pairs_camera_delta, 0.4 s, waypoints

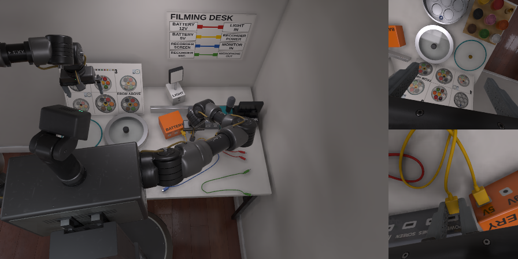R -12 8 1522, -10 30 95, -99 5 -13, 19. L -427 -146 1092, -8 49 87, -98 12 -16, 110. Base. Camera 1381, 8 -49 -87

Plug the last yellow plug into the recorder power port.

R: position x=+1 y=+2 z=+8 rotation rx=-0.1 ry=+1.5 rz=+2.5 grip=-9 | L: position x=+0 y=+0 z=+0 | base forward=+0 left=+0 turn_left=+0.0
